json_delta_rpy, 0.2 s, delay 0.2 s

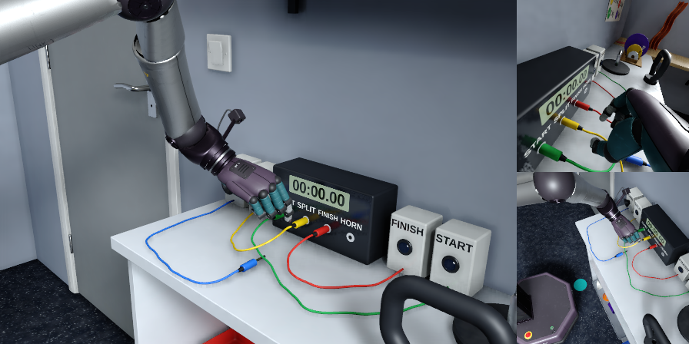R 639 -92 79, 44 -8 -89, 16 -97 17, 17, tips 15 24 124, 15 69 126, 7 43 74, -10 41 66, -21 39 59. Camera 72 -801 469, 56 76 -32, 81 -59 0

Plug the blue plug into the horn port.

{"arm": {"position": {"x": -19.1, "y": -5.4, "z": -2.2}, "rotation": {"roll": 2.4, "pitch": 0.3, "yaw": 0.7}}}
